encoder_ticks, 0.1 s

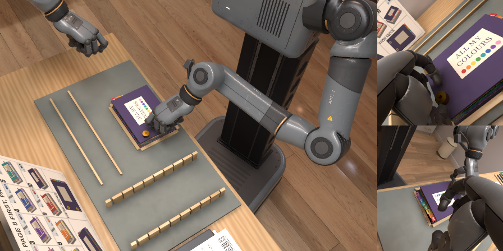R joints 10 99 -35 97 -46 76 64, 379 -366 175, 0 0 -100, -31 95 0, 18, tips 17 22 108, 26 70 109, 6 44 75, -13 40 66. L joints 32 29 -86 118 -4 -79 77, 362 -83 47, 2 -1 -100, -92 39 -2, 18, tips 17 -22 108, 26 -70 109, 6 -43 74, -13 -41 66. Torso joints 730. Camera 903 357 1091, -47 -31 -83, -63 77 6
2157,3172,1648,3156,1521,2916,2774,18,17,22,108,26,70,109,6,44,75,-13,40,66,2418,2376,1072,3394,2002,1155,2927,18,17,-22,108,26,-70,109,6,-43,74,-13,-41,66,730

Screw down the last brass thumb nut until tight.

2158,3171,1648,3156,1520,2916,2774,18,17,22,108,26,70,109,6,44,75,-13,40,66,2396,2336,1075,3373,1971,1076,2989,18,17,-22,108,26,-71,109,6,-43,74,-13,-40,66,729
